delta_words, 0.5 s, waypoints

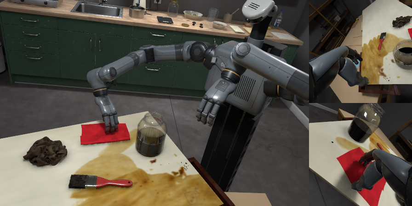R -108 751 965, 0 100 -1, 57 0 -82, 68, tips 17 4 124, 27 88 125, 6 89 125, -16 89 121. L 257 496 751, 0 100 1, 62 -1 79, 58, tips 17 -10 124, 27 -84 125, 6 -84 125, -16 -84 121. Camera 1684, 7 53 84, 99 -14 0

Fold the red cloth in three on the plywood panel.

R left 4 up 27 near 8 ccw 21 close 1t500500500i500500500m500500500r500500500 L right 0 close 1t500500500i500500500m500500500r500501500
